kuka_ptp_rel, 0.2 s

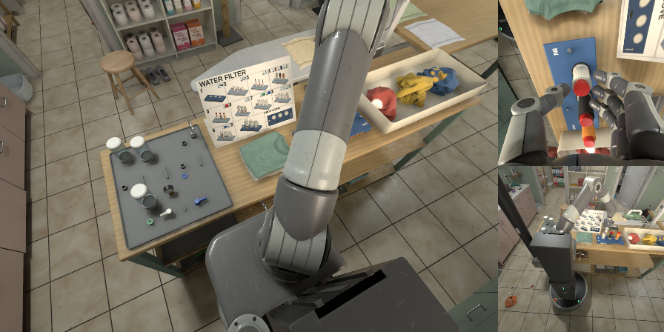R joints 41 46 -9 89 -5 53 -56, 479 -445 146, 1 0 -100, 98 -19 1, 41, tips 0 -32 176, 30 29 178, 0 32 178, -30 29 178. Torso joints 902. Base. Head -26 60. Camera 0 127 894, 45 -22 -87, -44 -90 0

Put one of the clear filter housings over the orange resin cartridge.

GRIP(42.1)
SET_middle({middle_x 0.0, middle_y -0.9, middle_z 0.3})
SET_ring({ring_x 0.0, ring_y 1.3, ring_z 0.2})
